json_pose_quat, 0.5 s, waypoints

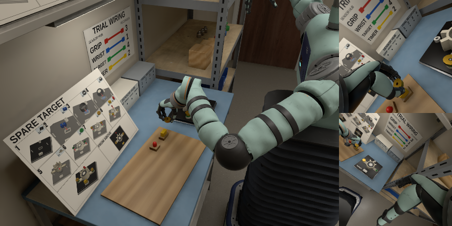R 266 -182 434, -34 7 -94, 92 -19 -34, 81, tips 13 -10 103, 18 89 104, 3 90 105. L 530 159 87, 0 0 -100, -97 23 0, 19, tips 13 -24 104, 20 -54 104, 5 -56 105. Base. Camera 274 894 712, 26 -75 -61, -95 -32 0
{"right": {"position": [0.266, -0.182, 0.434], "rotation": [0.135, -0.764, -0.621, 0.110], "gripper": 0.081, "thumb": [0.013, -0.010, 0.103], "index": [0.018, 0.089, 0.104], "middle": [0.003, 0.090, 0.105]}, "left": {"position": [0.530, 0.159, 0.087], "rotation": [0.001, -0.619, 0.785, -0.001], "gripper": 0.019, "thumb": [0.013, -0.024, 0.104], "index": [0.020, -0.054, 0.104], "middle": [0.005, -0.056, 0.105]}, "base": [0.000, 0.000, 0.000]}

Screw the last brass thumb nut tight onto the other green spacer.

{"right": {"position": [0.267, -0.183, 0.434], "middle": [0.003, 0.089, 0.105]}, "left": {"position": [0.488, -0.042, 0.089], "rotation": [0.000, -0.619, 0.785, -0.002], "gripper": 0.004, "thumb": [0.014, -0.036, 0.101], "index": [0.019, -0.050, 0.103], "middle": [0.005, -0.049, 0.102]}}
